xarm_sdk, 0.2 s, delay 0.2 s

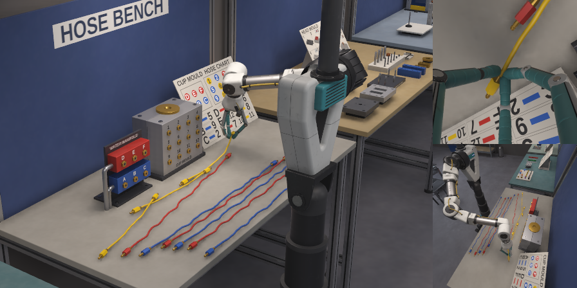R 653 -535 65, 20 -18 -96, 92 38 12, 0, tips 0 -13 199, 2 1 200, -4 3 196. Base. Camera -831 1565 1159, 54 -74 -40, -80 -60 0
arm.set_servo_cartesian([653.4, -534.5, 65.0, 173.0, 14.3, 111.0])
arm.set_gripper_position(2)
arm.move_thumb(0.0, -12.5, 198.7)
arm.move_index(2.1, 1.4, 199.5)
arm.move_middle(-4.0, 2.9, 196.3)
base.move(0.0, 0.0, 0.0)

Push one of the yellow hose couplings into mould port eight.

arm.set_servo_cartesian([625.7, -487.6, 89.9, 173.4, 13.3, 131.5])
arm.set_gripper_position(258)
arm.move_thumb(0.0, 20.1, 184.1)
arm.move_index(-38.6, -22.6, 171.9)
arm.move_middle(28.6, -16.7, 176.7)
base.move(-0.1, 0.2, 0.0)
